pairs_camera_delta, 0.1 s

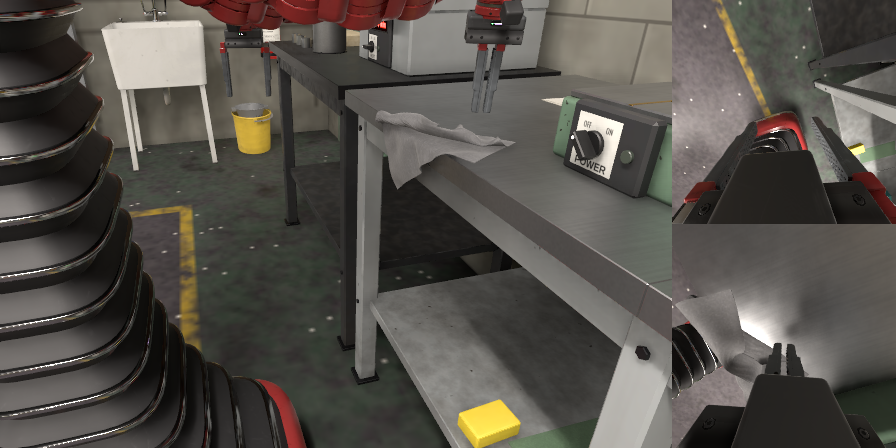R 238 -196 787, 0 84 54, 99 8 -13, 7. L -206 -314 1135, 1 89 45, 100 -2 2, 80. Camera 1087, -1 -89 -45

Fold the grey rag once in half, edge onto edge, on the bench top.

R: position x=-2 y=+0 z=+1 rotation rx=+0.8 ry=-10.5 rz=-5.9 grip=+2 | L: position x=+0 y=+0 z=+0
